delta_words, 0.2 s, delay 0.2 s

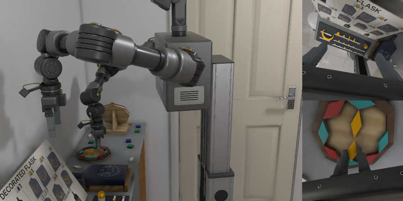R -303 771 1676, -1 100 0, -33 0 94, 20. L -338 419 1087, 0 100 0, -10 0 99, 110. Base. Camera 814, -1 29 96, 100 3 0

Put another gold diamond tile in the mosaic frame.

R left 2 down 10 close 5 L right 0 B500500500
